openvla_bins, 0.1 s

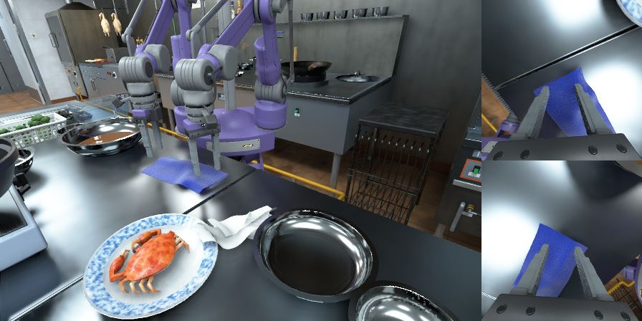R -269 -34 800, 5 89 46, 21 -46 86, 47. L -89 20 679, 5 89 46, -87 27 -42, 46. Camera 1181, -5 -89 -46

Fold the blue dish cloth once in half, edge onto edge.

124 130 124 128 117 122 157 124 130 123 129 140 134 156
